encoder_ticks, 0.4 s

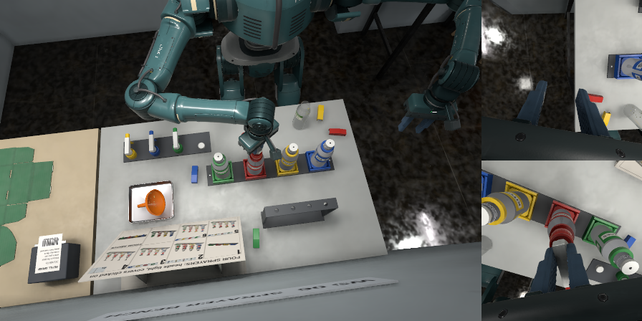R joints 82 30 -80 105 -95 98 40, 425 -87 223, -1 -1 -100, 56 -83 0, 15. L joints 105 76 -102 109 -88 84 18, 434 374 254, 14 -4 -99, -26 -97 0, 40. Torso joints 436. Base. Camera 749 -167 1021, -34 3 -94, 13 99 -1
2981,2390,1132,3244,966,3159,2501,15,3247,2913,884,3284,1045,2999,2248,40,436,0,0,2048

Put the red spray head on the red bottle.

2969,2390,1142,3243,960,3163,2789,9,3247,2912,884,3282,1046,2999,2247,40,436,0,0,2048
